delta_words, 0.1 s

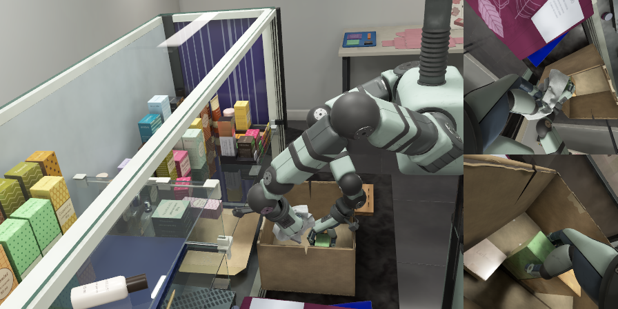R 184 992 1191, -1 100 -9, -98 0 22, 39, tips 14 15 104, 17 66 105, 3 66 105, -11 65 102. L 67 733 1012, 16 36 92, -48 -78 40, 0, tips 8 -39 103, 18 -40 105, 3 -45 108, -10 -38 102. Base. Camera 1093, -5 46 88, 99 11 0

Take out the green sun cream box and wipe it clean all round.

R left 2 up 9 away 1 tipaway 0 close 15t501529491i500482496m501490498r501495499 L right 0t508474486i497516492m502516491r500500500 B500500500
